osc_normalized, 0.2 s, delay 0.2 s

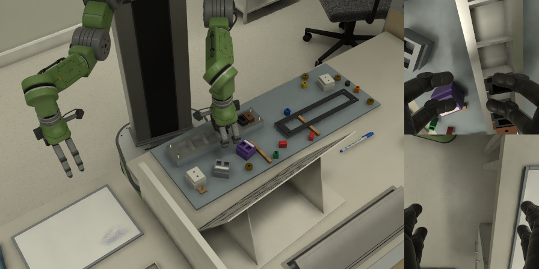R 407 -428 92, 0 0 -100, 97 25 0, 126, tips 18 -74 147, 18 74 147, -18 74 147, -18 -74 147. L 499 48 63, 1 8 -100, -100 9 -1, 45, tips 19 32 131, 18 -29 131, -18 -27 130, -18 27 130. Base. Camera 1370 -361 1129, -63 24 -74, 37 93 -2

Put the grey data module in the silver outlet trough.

[0.000, 0.000, 0.000, 0.000, 0.000, 0.000, -1.00, 0.000, 0.000, 0.000, 0.000, 0.000, 0.000, 0.000, 0.000, 0.000, 0.000, 0.000, 0.000, 0.183, -0.108, -0.019, -0.030, 0.028, -0.253, 0.32, 0.000, 0.000, 0.000, 0.000, 0.000, 0.000, 0.000, 0.000, 0.000, 0.000, 0.000, 0.000, 0.000, 0.000, 0.000]
